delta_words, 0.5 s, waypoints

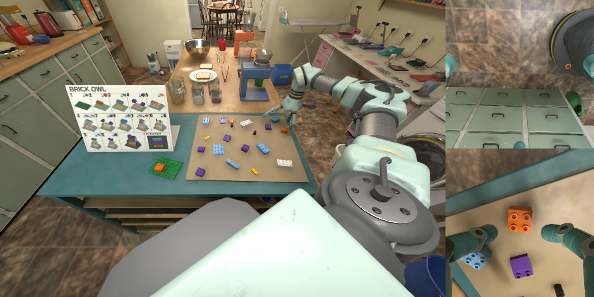R 322 506 599, 0 100 0, -76 0 -65, 104, tips 0 -36 147, 31 17 147, -95 55 130. L -540 340 -20, 0 100 0, 85 0 53, 142, tips 0 82 147, 71 -41 147, -71 -41 147. Base. Head -32 50. Camera 1435, 0 77 64, 100 0 0

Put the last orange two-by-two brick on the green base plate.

R right 3 down 41 away 1 cw 4 open 1t500500500i500500500m500500500 L right 0 tipaway 0 B500500500 E500500
